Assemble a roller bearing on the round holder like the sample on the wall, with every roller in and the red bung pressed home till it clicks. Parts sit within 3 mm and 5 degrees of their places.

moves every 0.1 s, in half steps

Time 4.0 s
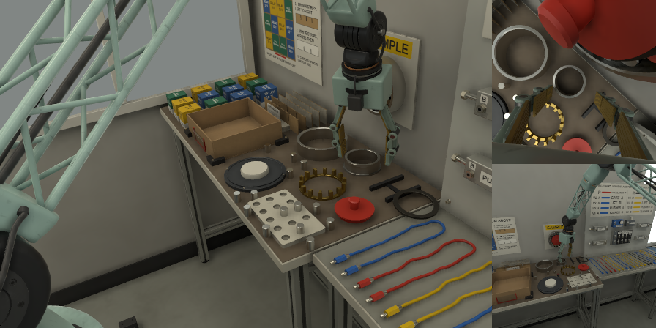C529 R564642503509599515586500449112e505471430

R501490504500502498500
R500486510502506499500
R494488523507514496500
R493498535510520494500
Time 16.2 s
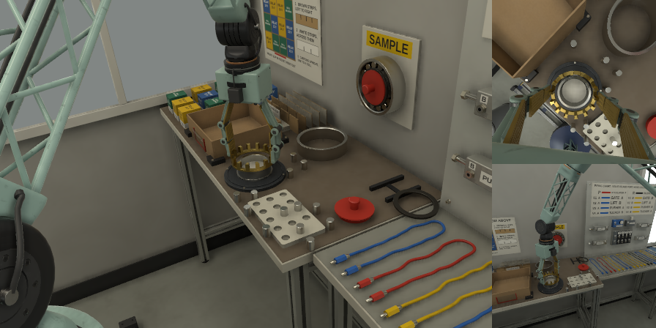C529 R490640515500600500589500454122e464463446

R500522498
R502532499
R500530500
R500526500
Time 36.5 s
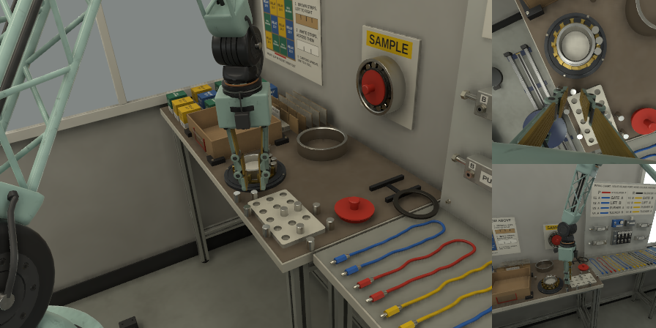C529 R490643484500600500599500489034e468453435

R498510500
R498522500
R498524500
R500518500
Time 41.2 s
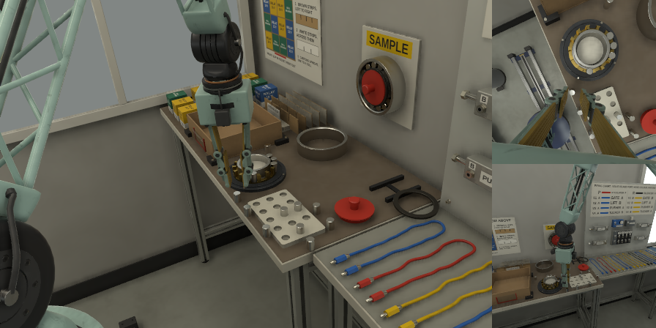C529 R479641485501600501599499489033e460450435

R497514495
R500508500
hold
hold
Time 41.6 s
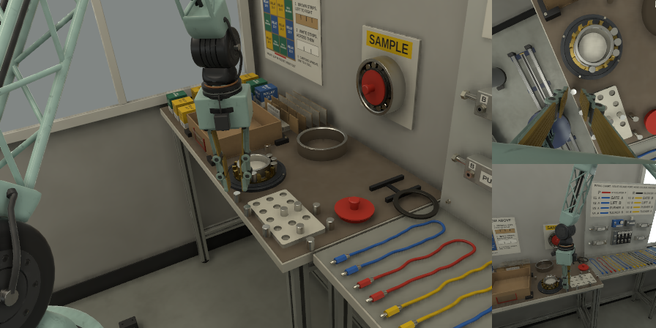C529 R479643484500600500599500489033e460452436

hold
R500510500
R498522500
R498526500
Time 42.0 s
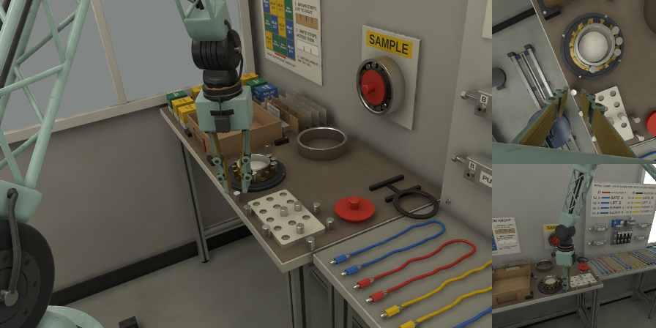C529 R479645484500600500599500489033e461453438

R500520500
hold
hold
hold
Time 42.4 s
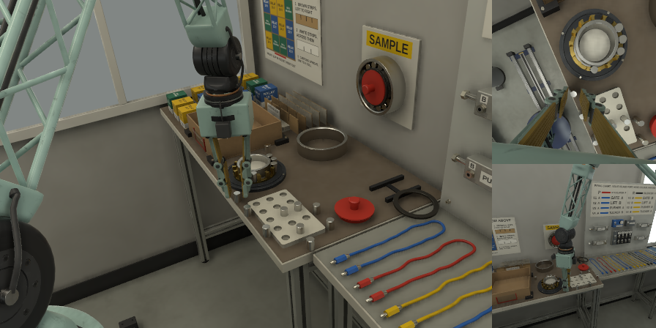C529 R479647484500600500599500489033e462455439

R500500500500500500476
hold
hold
hold
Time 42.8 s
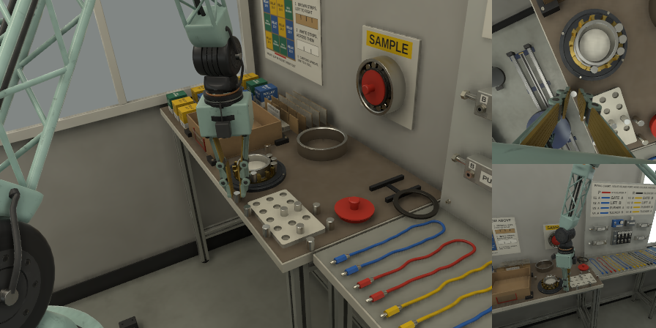C529 R479647484500600500599500489017e462455439

hold
hold
hold
hold
R500486500
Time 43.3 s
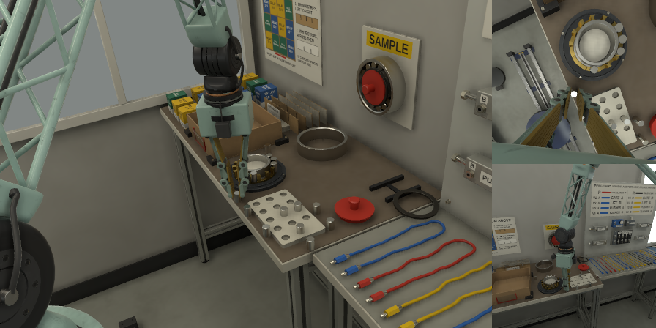C529 R479647484500600500599500489017e462455439

R502468507
R509450529
R517444556
R522456569
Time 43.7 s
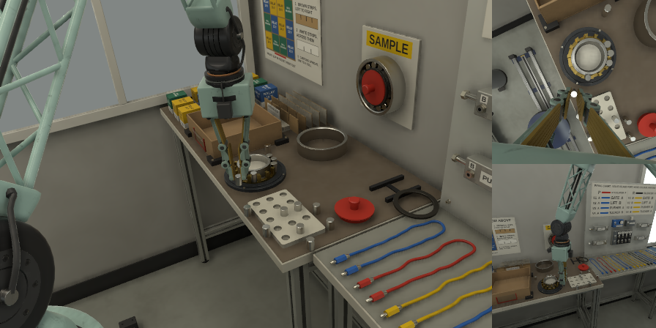C529 R481637492500600500599500489017e460451436

R522474571
R518492554
R510502533
R505504514
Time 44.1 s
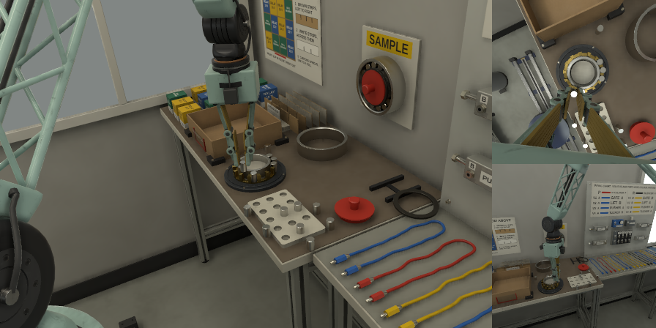C529 R484635502500600499599500489017e460454439

R501504504
hold
hold
hold
R502510500
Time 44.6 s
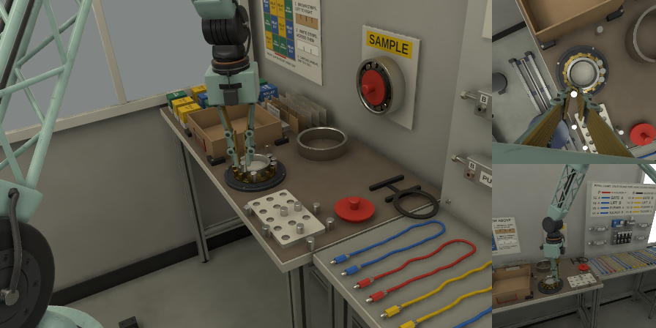C529 R484636502500600500599500489017e460454439

R502520500
R501526502
R500524500
R500518500
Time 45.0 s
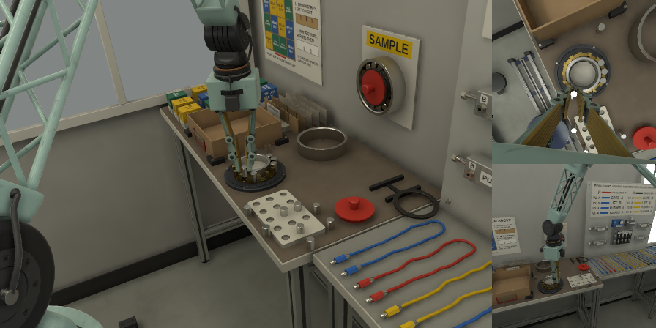C529 R484640502500600500599500489017e462457442

R500510500500500500510
R500502500
hold
hold
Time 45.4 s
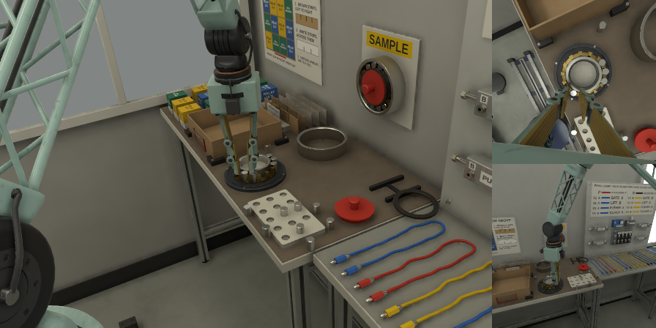C529 R484642502500600500599500489027e462458442

hold
hold
R500490492
R501482478
R501486447500500500503
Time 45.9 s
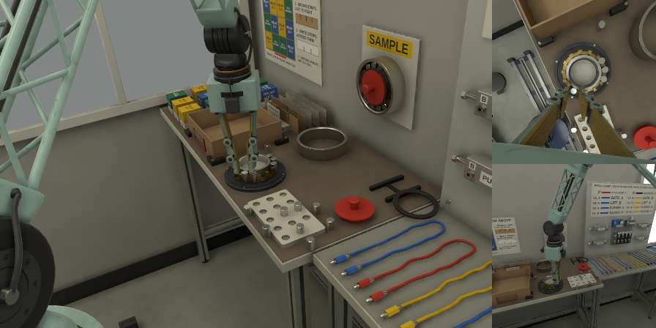C529 R484640501500600500599500489027e462456440

R502500418500500500504
R502506400
R503504396
R502504406
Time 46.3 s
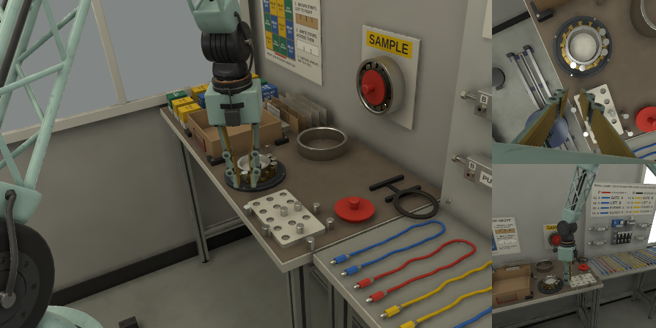C529 R485640484500600501599500489031e464450432

R501506422
R500508449
R501512471496500499503
R500510490496500499503
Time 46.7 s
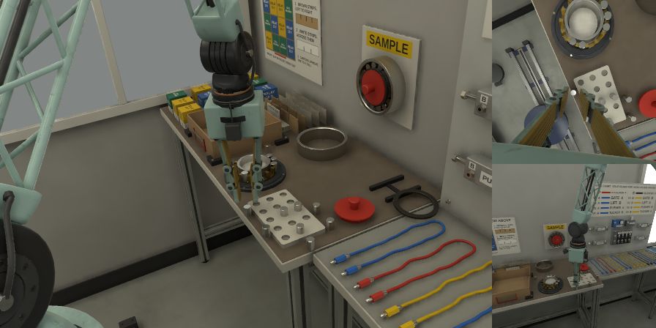C529 R485642469500600501599500489032e467447429

R500506498
hold
R500502500
hold
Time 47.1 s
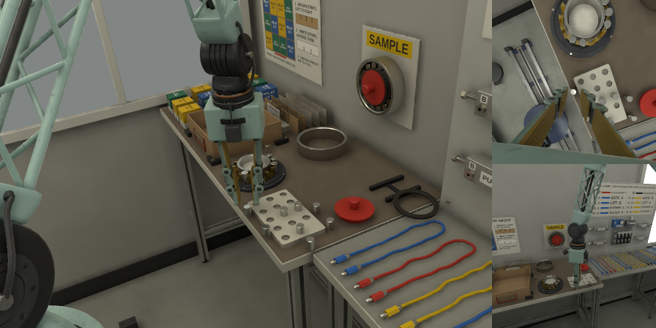C529 R486643468500600500599500489034e467448429

hold
hold
hold
R498510500
R496520501
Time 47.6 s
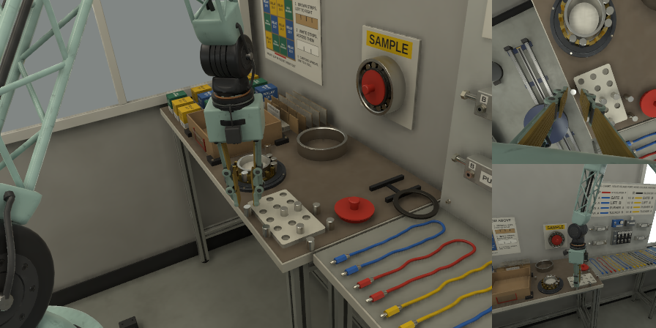C529 R485644468500600500599500489034e467449430

R498524501
R500520500
R500510500
hold
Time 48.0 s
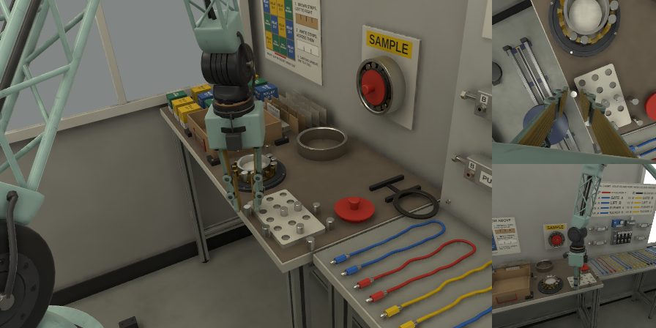C529 R485648469500600500599500489034e468452433

hold
R500500500500500500475
hold
hold
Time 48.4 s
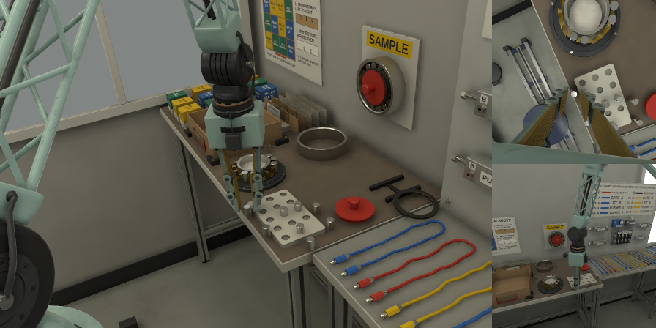C529 R485647469500600500599499489028e468452433

hold
hold
hold
hold
hold
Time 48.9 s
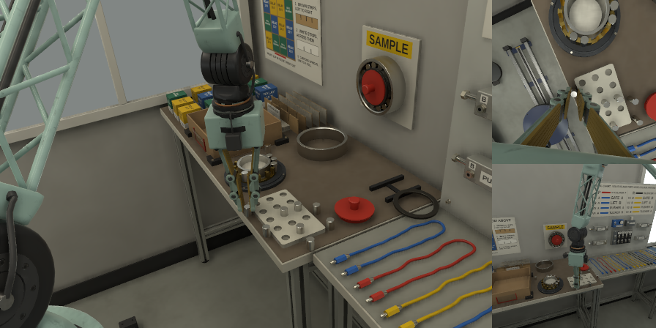C529 R485647469500600500599499489016e468452433

R500486500
R501470502
R506448516
R513436538
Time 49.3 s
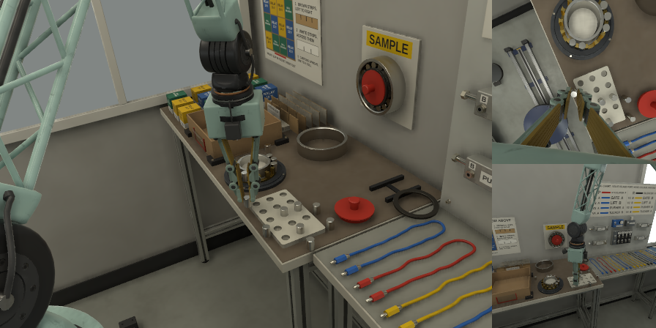C529 R486640471501600500599499489016e466448429

R522450563
R529476585
R534496597
R532500596502500500500
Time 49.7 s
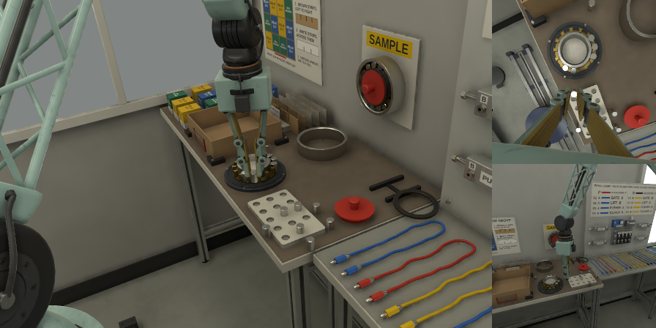C529 R491634489500600498599500489016e466449431

R529500583
R524504570
R515506547
R510508527
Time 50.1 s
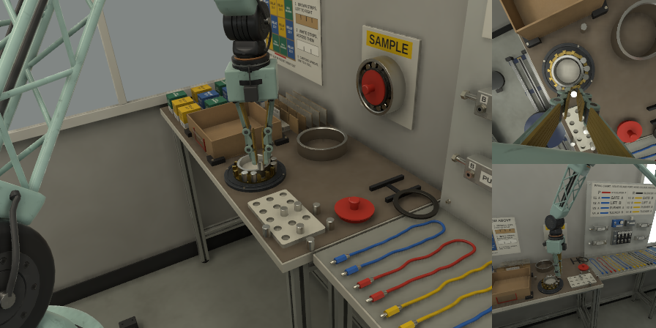C529 R495635501499600498599500489016e467456438

R503508511
R501506502
hold
hold
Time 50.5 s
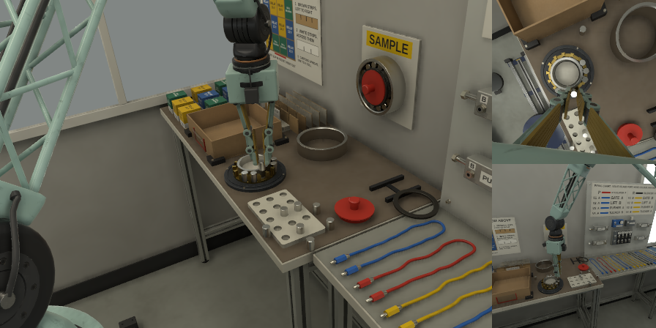C529 R496636502500600500599500489016e468456438

hold
R500510498
R500520498
R502526499
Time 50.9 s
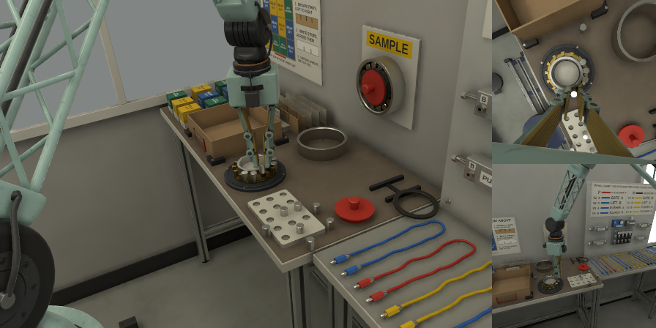C529 R496639502500600500599500489016e468458439

R500524498
R500516500
R500510500500500500510
hold
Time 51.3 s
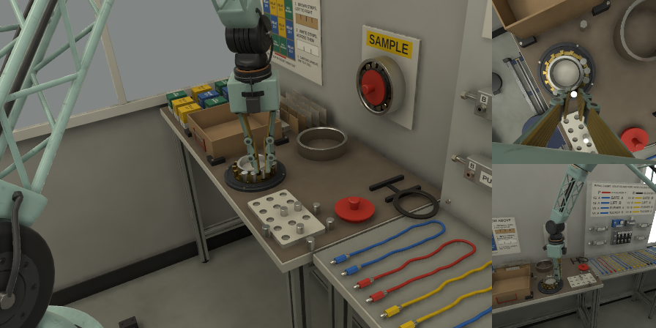C529 R496642502500600500599500489022e469460441

hold
hold
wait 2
R501488496
R507476489500504500500
